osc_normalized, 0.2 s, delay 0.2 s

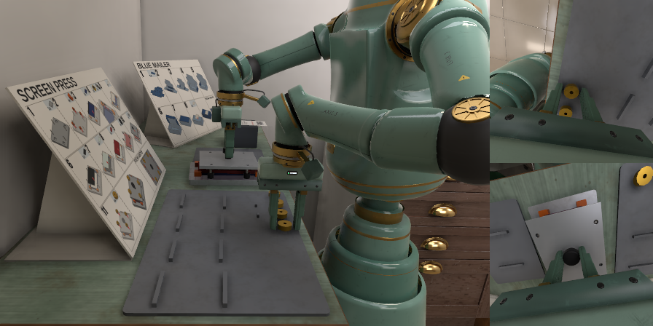R 411 -26 71, 0 0 -100, -6 100 0, 29. L 307 269 21, 0 1 -100, 100 0 0, 34. Base. Camera 429 876 334, -6 -95 -31, -100 5 5

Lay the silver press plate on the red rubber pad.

[0.003, 0.000, -0.017, 0.000, 0.000, 0.000, 0.59, 0.000, 0.000, 0.000, 0.000, 0.000, 0.000, 0.38, 0.000, 0.000, 0.000]
